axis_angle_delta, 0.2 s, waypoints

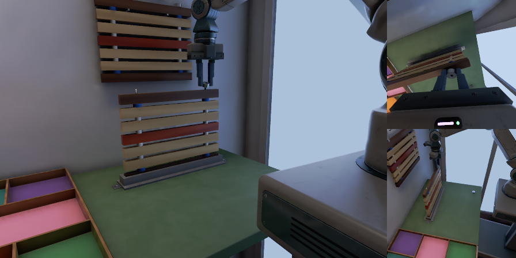R 638 35 285, 0 0 -100, -12 -99 0, 24. Base. Camera -103 461 315, 87 -45 -21, -46 -89 -1

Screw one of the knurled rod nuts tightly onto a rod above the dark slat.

position: -0.1 0.0 0.5; rotation: 0.14 0.98 0.16 0.2; gripper: 1.9
base: 0.0 0.0 0.0
